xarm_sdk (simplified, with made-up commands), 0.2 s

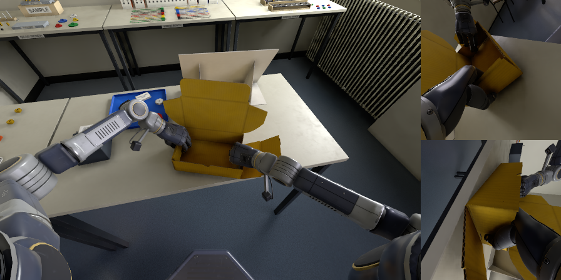R 506 -111 878, 76 -9 -65, 12 99 0, 0, tips 15 35 124, 23 47 124, 6 47 125, -11 43 56, -22 42 51. L 526 124 875, 17 -3 -98, 17 99 0, 3, tips 15 -41 122, 21 -59 124, 4 -59 124, -12 -59 122, -27 -60 110. Base. Head 0 52. Camera 109 0 1463, 62 0 -79, 0 -100 0
right.set_servo_cartesian([505.6, -111.1, 877.5, -180.0, 49.6, 173.4])
right.set_gripper_position(0)
right.move_thumb(15.2, 35.3, 124.0)
right.move_index(22.8, 47.4, 124.4)
right.move_middle(6.5, 46.9, 124.8)
right.move_ring(-10.5, 43.0, 55.9)
right.move_little(-22.1, 41.6, 50.8)
left.set_servo_cartesian([526.1, 124.3, 874.8, 179.9, 10.1, 170.1])
left.set_gripper_position(31)
left.move_thumb(15.5, -40.6, 121.7)
left.move_index(21.3, -59.1, 124.1)
left.move_middle(3.9, -59.2, 123.9)
left.move_ring(-12.0, -59.0, 121.9)
left.move_little(-27.4, -59.8, 109.5)
base.move(0.0, 0.0, 0.0)
head.move(0.1, 51.6)

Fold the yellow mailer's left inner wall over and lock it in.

right.set_servo_cartesian([506.3, -110.9, 876.2, -179.7, 49.9, 173.9])
right.move_thumb(17.0, 68.5, 108.0)
right.move_index(15.7, 24.4, 109.4)
right.move_middle(5.2, 39.2, 120.3)
right.move_ring(-10.7, 43.2, 55.9)
right.move_little(-21.7, 41.7, 50.8)
left.set_servo_cartesian([527.0, 125.1, 875.2, 179.9, 10.1, 170.3])
left.set_gripper_position(0)
left.move_thumb(18.3, -65.8, 108.9)
left.move_index(20.2, -42.9, 117.1)
left.move_middle(4.6, -50.6, 119.7)
left.move_ring(-11.5, -54.0, 120.1)
left.move_little(-27.3, -59.6, 109.5)
base.move(0.1, 0.1, 0.0)
head.move(0.2, 51.5)
